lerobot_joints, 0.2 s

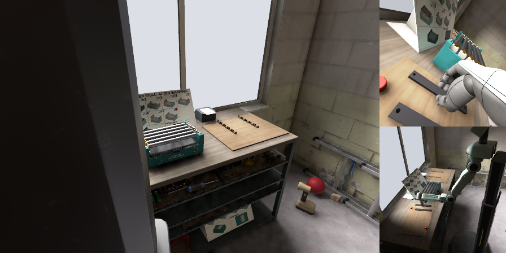R joints -20 22 69 -37 -90 89, 639 69 27, 1 0 -100, 35 -94 0, 20, tips 20 38 147, 30 76 149, 8 77 148, -14 51 69. Torso joints 697. Base. Camera -275 -129 633, 88 -16 -44, -18 -98 -1
{"j1.pos": -19.6, "j2.pos": 21.9, "j3.pos": 68.9, "j4.pos": -36.9, "j5.pos": -89.8, "j6.pos": 89.3, "grip.pos": 17, "thumb_x.pos": 20.0, "thumb_y.pos": 37.8, "thumb_z.pos": 147.2, "index_x.pos": 30.5, "index_y.pos": 76.1, "index_z.pos": 149.0, "middle_x.pos": 8.1, "middle_y.pos": 76.9, "middle_z.pos": 148.4, "ring_x.pos": -13.7, "ring_y.pos": 50.5, "ring_z.pos": 68.6, "t1.pos": 697.5, "forward.pos": 0.0, "left.pos": 0.0, "turn_left.pos": 0.0}

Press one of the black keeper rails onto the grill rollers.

{"j1.pos": -19.6, "j2.pos": 22.0, "j3.pos": 67.9, "j4.pos": -36.9, "j5.pos": -89.4, "j6.pos": 89.5, "grip.pos": 4, "thumb_x.pos": 21.0, "thumb_y.pos": 48.8, "thumb_z.pos": 145.2, "index_x.pos": 29.3, "index_y.pos": 70.0, "index_z.pos": 148.1, "middle_x.pos": 8.0, "middle_y.pos": 72.7, "middle_z.pos": 147.2, "ring_x.pos": -13.7, "ring_y.pos": 51.0, "ring_z.pos": 67.6, "t1.pos": 697.2, "forward.pos": 0.0, "left.pos": 0.0, "turn_left.pos": 0.0}
